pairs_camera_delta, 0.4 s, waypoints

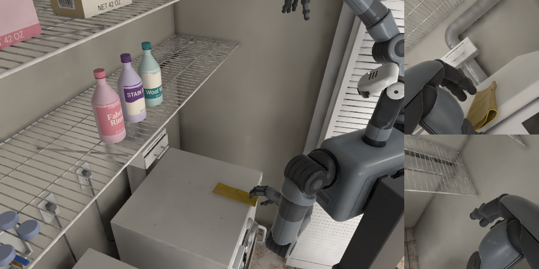R 348 -451 1084, -1 81 58, -38 -54 75, 96, tips 17 -13 122, 29 106 124, 6 107 125, -18 107 121. L 273 310 1428, -64 42 64, 66 73 18, 62, tips 17 -8 124, 27 -85 125, 6 -87 125, -16 -86 121. Camera 1955, 1 -81 -58

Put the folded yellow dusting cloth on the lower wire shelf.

R: position x=+0 y=+0 z=+0 | L: position x=-19 y=+10 z=+15 rotation rx=+1.6 ry=-2.1 rz=+3.0 grip=+1 thumb thumb_x=+0 thumb_y=+0 thumb_z=+0 index index_x=+0 index_y=+0 index_z=+0 middle middle_x=+0 middle_y=+0 middle_z=+0 ring ring_x=+0 ring_y=+0 ring_z=+0
